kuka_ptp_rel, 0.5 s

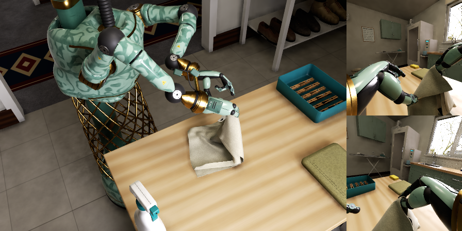R joints 150 13 -6 102 -60 21 83, 535 -189 954, 40 54 -74, 91 -36 22, 0, tips 10 34 105, 15 42 105, 5 38 53. L joints 105 -4 74 95 -150 -82 156, 483 -114 931, 58 -55 -61, -80 -51 -31, 36, tips 12 -6 104, 13 -73 106, 5 -37 62. Torso joints 566. Camera 591 -831 1626, -25 63 -73, 95 31 -6

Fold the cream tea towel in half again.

R: PTP_REL {A1 -0.18, A2 -0.61, A3 -0.57, A4 0.37, A5 1.64, A6 1.12, A7 -0.69}
L: PTP_REL {A1 0.01, A2 -0.09, A3 0.01, A4 -0.05, A5 0.02, A6 -0.04, A7 -0.01}
L: GRIP(35.7)
